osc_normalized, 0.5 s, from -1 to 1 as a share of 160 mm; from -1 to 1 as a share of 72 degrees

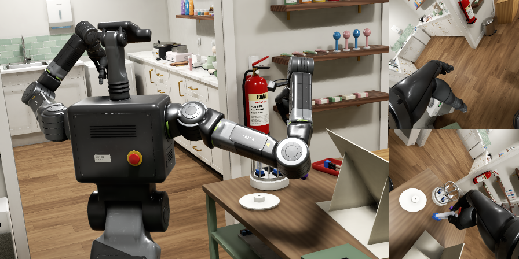R 206 -507 1184, 12 -17 -98, 81 58 0, 1, tips 15 35 124, 16 57 125, 7 45 63, -10 43 56, -22 42 51. L 467 217 1311, 0 0 -100, -100 0 0, 96, tips 15 12 123, 21 -106 124, 4 -106 125, -13 -107 122, -28 -104 102. Base. Camera -1538 -547 1625, 95 20 -25, 19 -98 -7

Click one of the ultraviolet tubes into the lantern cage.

[0.648, 0.231, 0.144, -0.003, -0.003, 0.400, 0.99, 0.000, 0.000, 0.000, 0.000, 0.000, 0.000, 0.000, 0.000, 0.000, 0.000, 0.000, 0.000, 0.000, 0.000, 0.000, 0.006, 0.001, -0.002, 0.000, 0.000, 0.000, -1.00, 0.000, 0.000, 0.000, 0.000, 0.000, 0.000, 0.000, 0.000, 0.000, 0.000, 0.000, 0.000, 0.000, 0.000, 0.000, 0.000, 0.000, 0.000]
